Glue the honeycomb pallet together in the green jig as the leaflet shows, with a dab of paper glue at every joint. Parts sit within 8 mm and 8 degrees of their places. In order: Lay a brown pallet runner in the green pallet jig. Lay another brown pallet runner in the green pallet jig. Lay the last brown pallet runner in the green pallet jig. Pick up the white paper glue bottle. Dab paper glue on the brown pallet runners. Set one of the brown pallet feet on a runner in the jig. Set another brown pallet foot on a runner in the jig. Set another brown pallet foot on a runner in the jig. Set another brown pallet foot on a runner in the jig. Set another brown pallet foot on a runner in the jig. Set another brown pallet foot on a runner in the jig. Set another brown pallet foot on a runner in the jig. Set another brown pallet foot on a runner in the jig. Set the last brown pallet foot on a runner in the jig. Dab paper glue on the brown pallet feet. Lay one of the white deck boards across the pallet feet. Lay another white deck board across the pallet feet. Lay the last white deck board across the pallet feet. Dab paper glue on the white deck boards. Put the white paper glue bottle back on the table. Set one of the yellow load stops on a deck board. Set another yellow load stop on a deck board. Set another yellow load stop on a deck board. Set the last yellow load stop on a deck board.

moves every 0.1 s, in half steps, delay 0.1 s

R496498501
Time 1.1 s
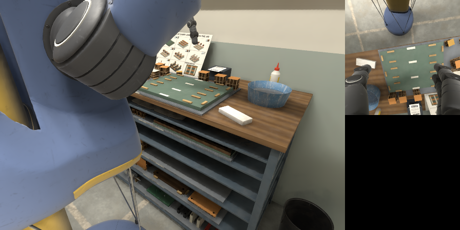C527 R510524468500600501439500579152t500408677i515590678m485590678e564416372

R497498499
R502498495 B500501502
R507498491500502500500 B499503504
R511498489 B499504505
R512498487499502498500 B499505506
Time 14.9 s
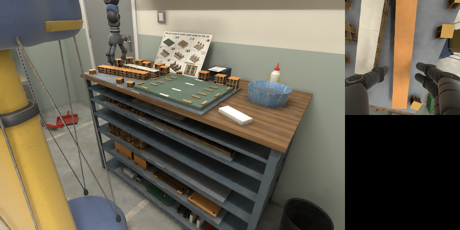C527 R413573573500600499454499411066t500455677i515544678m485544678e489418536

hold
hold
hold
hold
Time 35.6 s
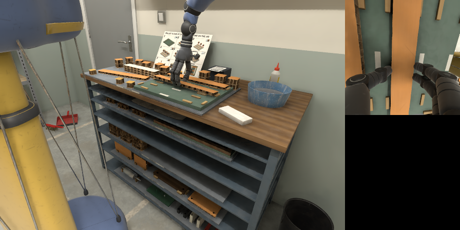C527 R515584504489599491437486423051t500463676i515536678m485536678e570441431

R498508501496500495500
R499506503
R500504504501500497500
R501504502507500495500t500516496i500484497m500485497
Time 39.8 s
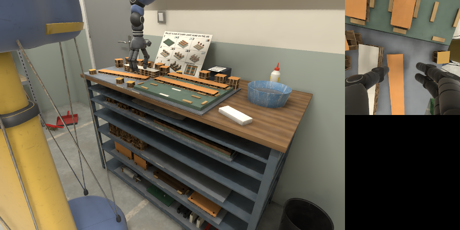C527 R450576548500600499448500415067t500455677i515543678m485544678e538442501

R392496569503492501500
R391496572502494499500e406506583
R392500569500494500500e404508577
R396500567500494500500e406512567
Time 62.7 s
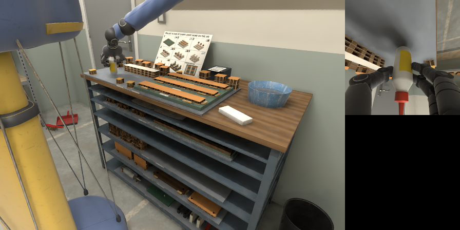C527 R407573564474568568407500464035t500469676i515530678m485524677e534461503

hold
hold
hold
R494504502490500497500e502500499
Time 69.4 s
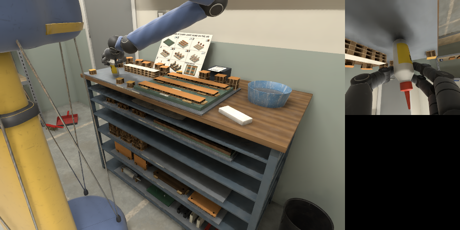C527 R410571561469552580405486472032t500473676i515531678m485523677e543489478

R556480441479546584500e548510388
R558490440478548586500e543510386
R555492444478546586500m500494498e540504389
R554492442479544588500e536496391
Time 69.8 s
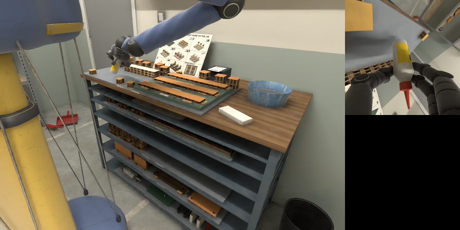C527 R422567549467546583427432509029t500473676i515529678m485519676e553491457

R556494441479542588500t500515495i500482495m500497499e533490394
R555492439477540589500e532480397
R556490441477538589500e528476403
R556490441476536591500e527468405
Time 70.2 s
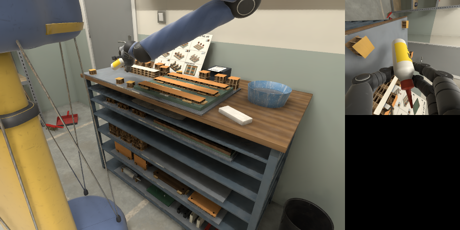C527 R434566537466539586488408537027t500474676i515529678m485517675e559489436

R556492441476534591500e524464409
R554492442476532591500e520462415
R556492441476532591500e517462418
R554496442475528589500e511464425
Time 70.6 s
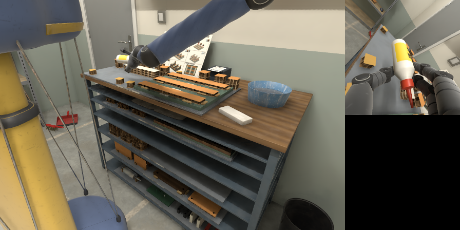C527 R447564525465531588555430546026t500474676i515530678m485517675e564483417

R550502448479526584500e508472434
R532516466487518555500e501492465
R512528487494508524500
R497524499
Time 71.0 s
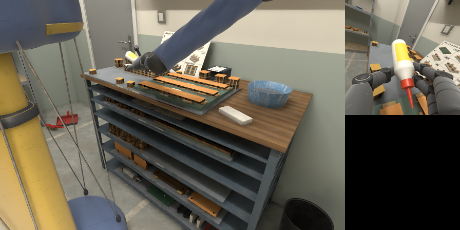C527 R456566516465526590586471541026t500475676i515530678m485517675e565478405

R498512501i500481494m500499500
hold
R497498497
hold
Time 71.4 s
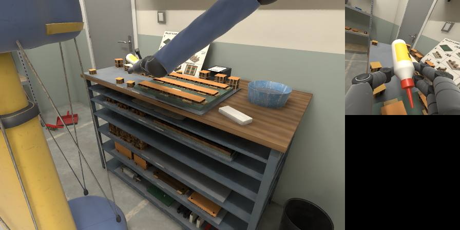C527 R456569516465526590587472541026t500475676i515530678m485517675e565480406

hold
R496512500505500502500
R494528500513500506500
R493542499517500506500
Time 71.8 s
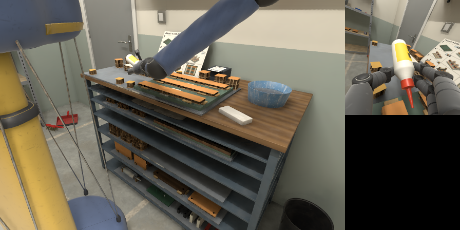C527 R455571516465523591587472541026t500475676i515530678m485517675e564481407

R493548499520502507500
R492548497517502506500e472566528
R492542497515500505500
R493528499510500503500
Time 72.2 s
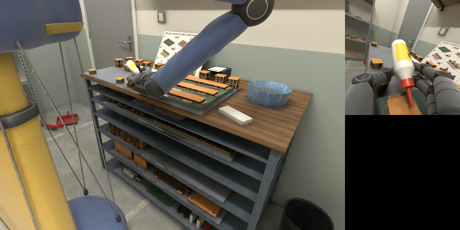C527 R454580516464510593588471537026t500475676i515530678m485517675e559495412

R496520500
hold
hold
Ri500480494m500500501
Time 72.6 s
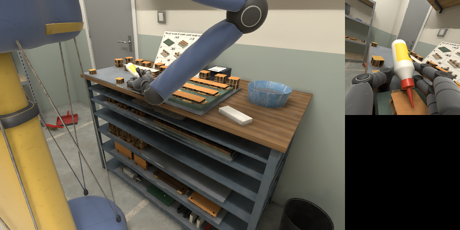C527 R454584516464507593589471536026t500475676i515530678m485517675e557500414

hold
hold
R497502499t500512496i500481494m500495498
R497504499
hold
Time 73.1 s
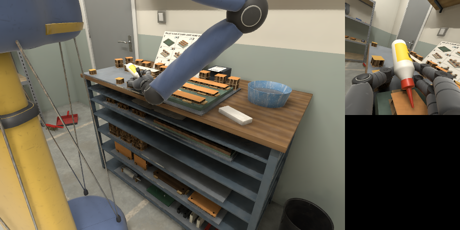C527 R454584516464507593589471536026t500475676i515530678m485517676e557500414

hold
R497506499
hold
R497506499
Rt500512496i500480493m500498499
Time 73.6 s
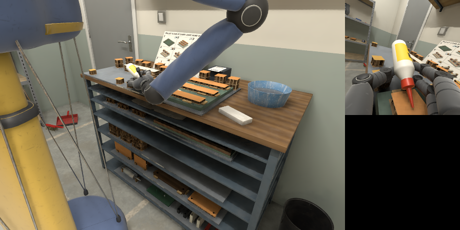C527 R454584516464508593589473537025t500475676i515530678m485515675e557500414

hold
R497506499
hold
R497510499
R498512501
Rt500513495i500484496m500497499
hold
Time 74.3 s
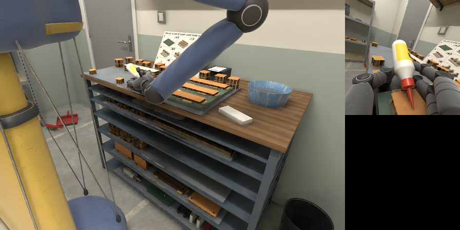C527 R454584516464508593589474537025t500476675i515530678m485515675e557499414

hold
R500512500
R500514500
hold
hold
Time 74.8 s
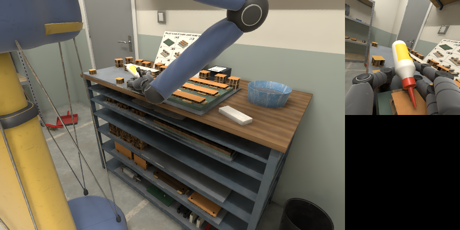C527 R454585516464509593589474537024t500477675i515532679m485515675e557499414

R500492500
R499468503507500491500e507486497
R486436514510496477500e519462499
R471418524508488456500e527436502
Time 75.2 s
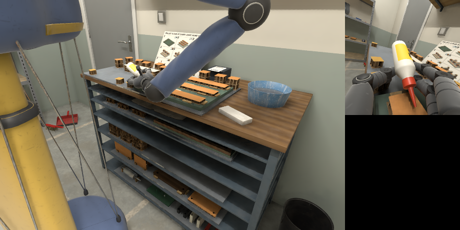C527 R454581517464509593588471537024t500477675i515532679m485515675e558498413

R456432541510478429500e527430515
R446458554511472409500e522440534
R441476562512466400500e514452552
R439482563512462400500e511456565
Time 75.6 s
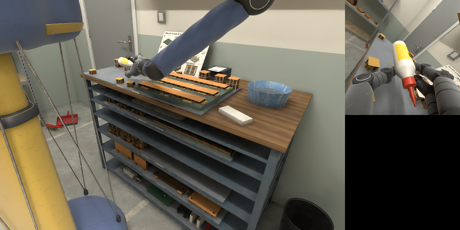C527 R445570526458523588554429545024t500477675i515532679m485514675e562487418

R439484563513456402500e504458576
R438484561513452404500e500456591
R441484558514450411500e495452601
R441484558514446417500e488446615
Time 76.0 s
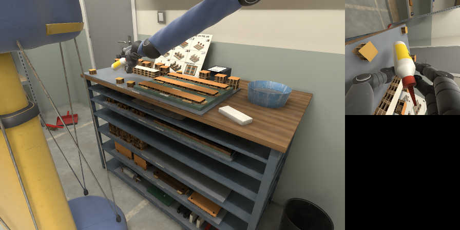C527 R433568539456545578481411541023t500477675i515531679m485513675e563480435

R443484557515440423500e484434621
R444486559514436428500t500507498i500490498m500497499e475422633
R445488561513432435500t500490506i500507504m500507504e466414636
R509498486497514514500t500493506i500503504m500503504e510510466
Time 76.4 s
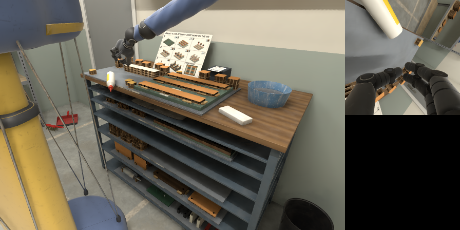C527 R421566552454561565425434509001t500489671i515514674m485512674e558469460

Rt500495505i500501503m500502503e527544405
Rt500502502m500496501
R510496483t500505500i500495500m500495500
Rt500505500i500495500m500495500
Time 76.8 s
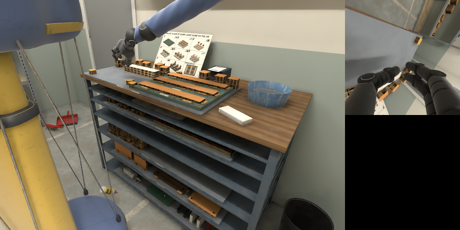C527 R424565548455557568435426519010t500483677i515516678m485514678e560470456

Rt500506500i500495500m500494500
Rt500505500i500495500m500495500
Rt500505500i500495500
Rt500502499i500498499m500498499
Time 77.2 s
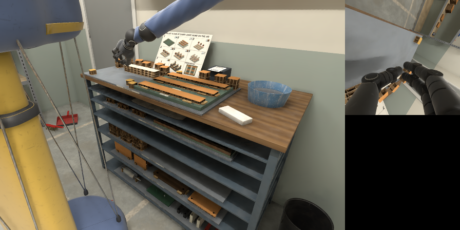C527 R424566549455557568436426520000t500490677i515511678m485508678e559471457

R499496496t500508496i500494497m500493497
R497480499t500514493i500490495m500489495
R495462498499496498500t500515493i500489496m500488495
R485458484493484488500t500496502i500507503m500507502e512458497
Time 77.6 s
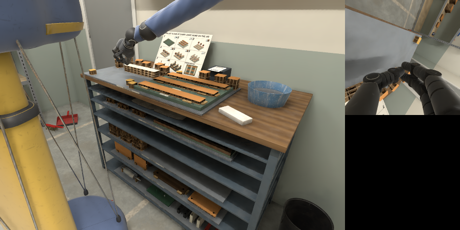C527 R424564548455557568436426519000t500494675i515506676m485505677e560470456

R477466470487470477500t500459509i500543508m500539508e504454511
R474472461482462471500t500433506i500573504m500574503e497442536
R472474457479458468500t500434501i500560501m500563501
R469480454476452462500t500454493i500544493m500545494
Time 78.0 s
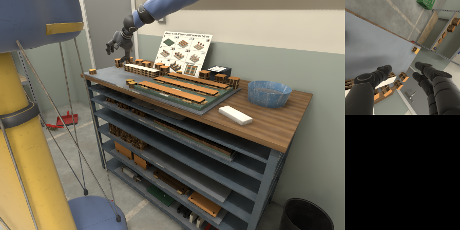C527 R421558543452567556424436512057t500461684i515541685m485538685e560462459

R467486455476450460500t500474493m500521494
R466486453473450459500t500487496e429398645
R468488452474454461500
R471488454476456462500e415442627
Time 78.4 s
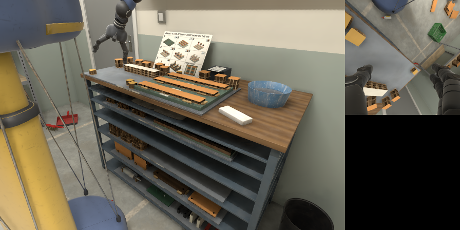C527 R414555532459587526409460488150t500412677i515584678m485584679e551444483

R470490456477456464500t500501500i500501500e406456619
R470490456477456464500e391454621
R469490461480458465500e378444620
R469492461480460465500e368446613
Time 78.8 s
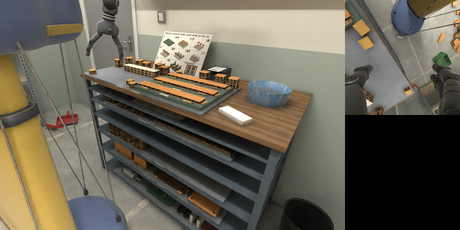C527 R409554523476597503409479464151t500413676i515586678m485585678e532433507

R469492461480460467500e365448603
R468496457479460468500
R469494461480460467500
R469498461480460467500
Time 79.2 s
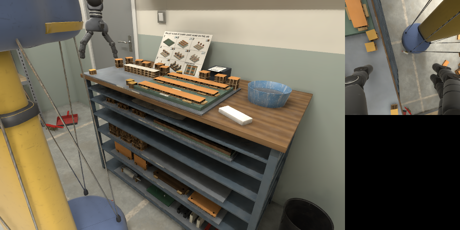C527 R403552515500599486419492442150t500413676i515586678m485585678e504423529

R469500461482462471500e345472566
R471506466485468474500e347462553
R479508474488476481500e373466533
R488506485494488490500e433482516
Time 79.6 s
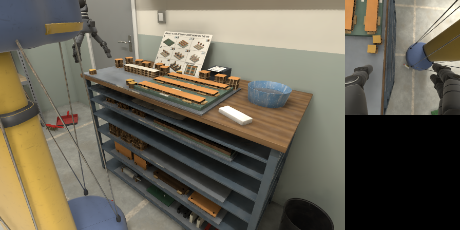C527 R399553507523595479436499424150t500413676i515586678m485585678e472417543

R498504494
hold
hold
hold
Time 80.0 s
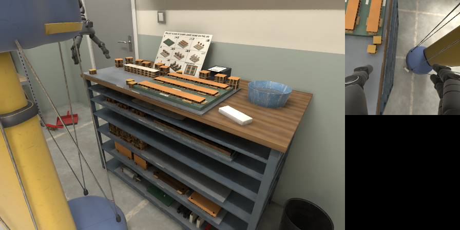C527 R398554506526594478438499422150t500413676i515586678m485585678e464414545

R495498498
hold
hold
B496501499
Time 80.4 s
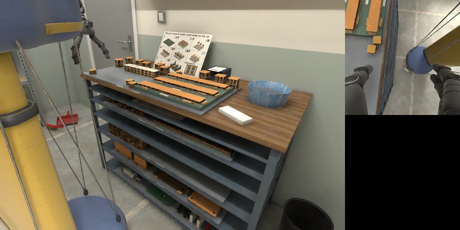C527 R398554506526594478438499422150t500413676i515586678m485585678e463414545

B488503497
R496498495 B479505494
B470507492
B462509490
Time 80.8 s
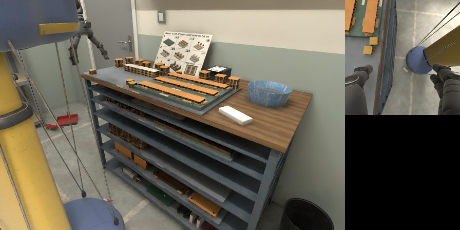C527 R396554501526594477437499422150t500413676i515586678m485585678e462414540

B453512488
B446514486
B441515484
B437516483
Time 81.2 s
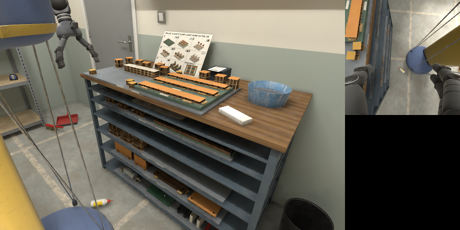C527 R389554481525594476434499425150t500413676i515586678m485585678e456414520

B432517482
B430517482
B429518482
B430518482
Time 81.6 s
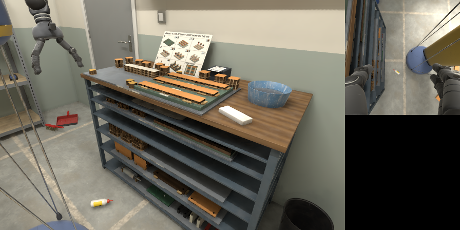C527 R378554455524594475430499428150t500413676i515586678m485585678e448415491

B431517482
B434516482
B438516483
B444515485
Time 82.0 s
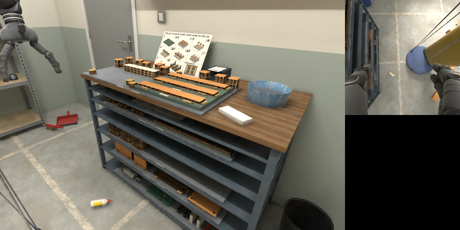C527 R365554430523594474427499432150t500413676i515586678m485585678e437415462

B450512487
B457510489
B465509491
B475507494
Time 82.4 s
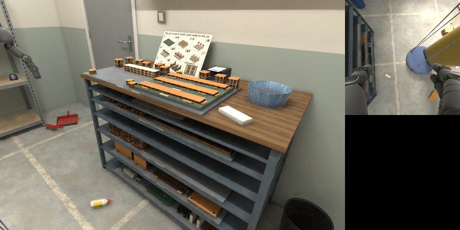C527 R355554413522594473424499435150t500413676i515586678m485585678e428415440

B484504496
hold
hold
hold
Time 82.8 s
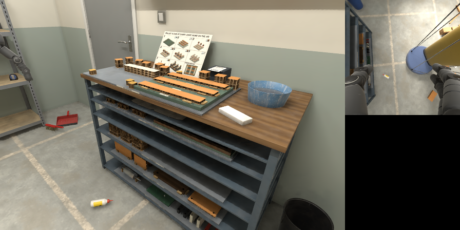C527 R352554408522594473424499435150t500413676i515586678m485585678e425415433

R500502515500514500500t500509500i500491500m500492500
R504508537500530500500t500513500i500488500m500488500
R512518573499556498500i500488500m500489500
R520528600497576499500t500507500i500489500m500489500
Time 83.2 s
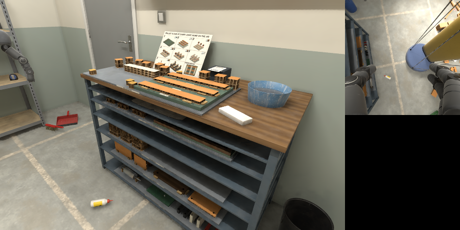C527 R354556414517594470415499447131t500423677i515576678m485576678e428416432

R525532617498588501500t500505500i500488500m500489500e584550458
R528534620500590500500t500505500i500488500m500489500e578554458
R528532620500590500500t500506500i500488500m500489500e570558459
R524534620500592500500t500507500i500488500m500489500
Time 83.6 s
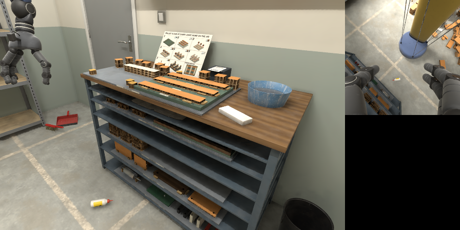C527 R359563438496593463400499507111t500430677i515562678m485563678e443426425

R523532618502592499500t500508500i500488500m500488500
R525536617502592499500t500509500i500490500m500488500
R526544614502590499500t500509500i500495500m500495500e542578464
R523556607502584499500t500509500i500496500m500495500e526580474
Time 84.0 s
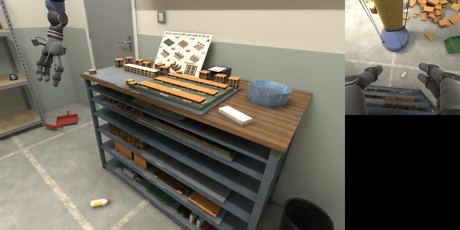C527 R364570463475593472426500567088t500439677i515549678m485550678e454440417

R518574594502574499500t500509500i500498500e516588476
R511590577502562499500t500503500i500499500m500499500e502592484
R507610555502546499500t500502500i500496500m500495500e491594488
R504616537504530500500t500503500i500499500m500499500e483590494
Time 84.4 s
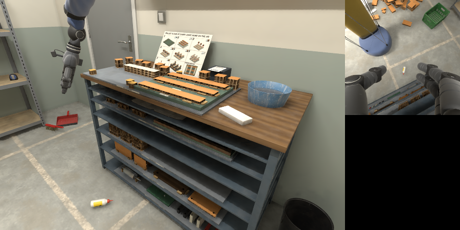C527 R369587481465592486467502594077t500448677i515547678m485547678e457457413

R500622517504516500500t500505500i500497500m500497500e475586497
R496616506t500512499i500493499m500493499e468578502
R494592500t500501500i500499500m500500499
R496560500t500499500i500503500m500503500
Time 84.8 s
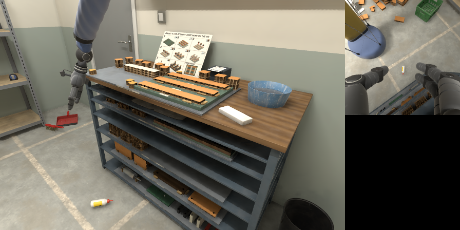C527 R370612485463592490476501597064t500455676i515542678m485542678e452474413

R496528500
hold
hold
hold
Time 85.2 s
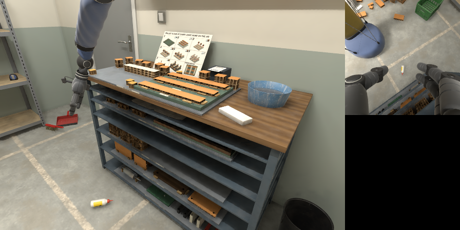C527 R369618485463592491476500597072t500452677i515546678m485546678e449480413

R497500499
R497504499e495506504
R497512499e495514504
R496520500e497524503
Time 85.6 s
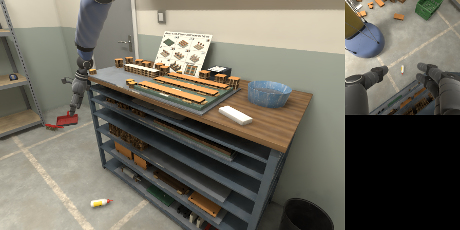C527 R369619485463593491476500597072t500452677i515546678m485546678e449480413

R497526499e496534501
R497534499e496540501
R497540499e494544502
R497548497e493552503
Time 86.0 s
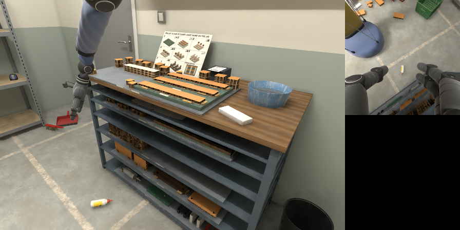C527 R369626485463593491476500597072t500452677i515546678m485546678e449486413

R497546499e493550503
R498542501e494546502
R498540501e494544502
R500538500e496542501
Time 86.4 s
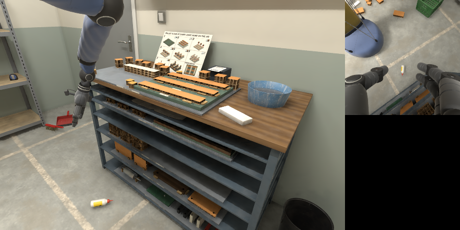C527 R369635485463593491476500597072t500452677i515546678m485546678e449495413

R499534498e496542501
R497532499e496540501
R497530499e497536503
R497536499e497540503
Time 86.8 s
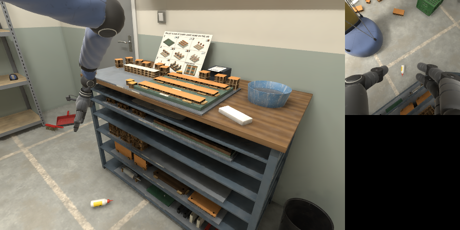C527 R369643485463593491476500597072t500452677i515546678m485546678e449503413

R498540501e496546501
R497542499e494548502
R497538499e496544501
R499536498e496542501
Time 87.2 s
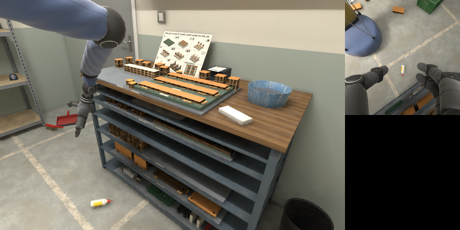C527 R369652485463593491476500597072t500452677i515546678m485546678e449512413

R499534498e496540501
R498532501e497538503
R498536501e497544503
R497542499e496548501
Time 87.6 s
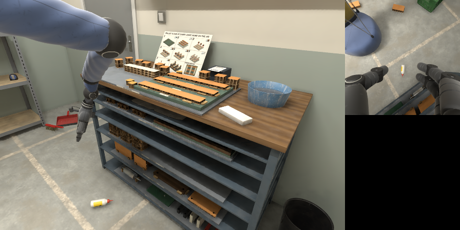C527 R369660485463593491476500597072t500452677i515546678m485546678e449520413

R499544498e496548501
R497544499e494548502
R497540499e494546502
R497534499e496542501
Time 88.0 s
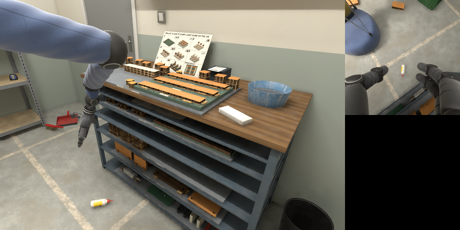C527 R369669485463593491476500597072t500452677i515546678m485546678e449529413

R500532500e498540501
R500536500e497542503
R497540499e497544503
R497544499e496548501
